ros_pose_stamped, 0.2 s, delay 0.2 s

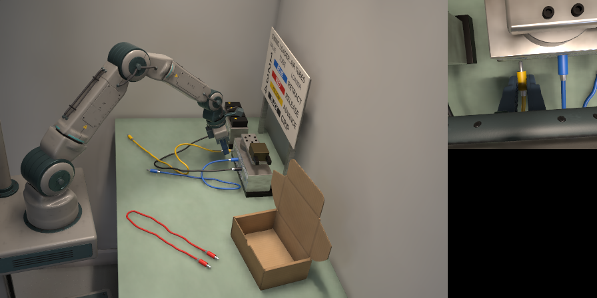R 675 183 915, 34 -6 -94, -15 -99 0, 12. Base. Camera 66 -1159 1913, 34 76 -56, 93 -34 10
pose: {position: {x: 0.6747, y: 0.1833, z: 0.9152}, orientation: {x: 0.982, y: -0.075, z: 0.173, w: 0.015}}
gripper: {position: 0.0116}
base: {forward: 0.0000, left: 0.0000, turn_left: 0.000}

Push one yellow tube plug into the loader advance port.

pose: {position: {x: 0.6915, y: 0.1811, z: 0.9149}, orientation: {x: 0.982, y: -0.075, z: 0.173, w: 0.015}}
gripper: {position: 0.0000}
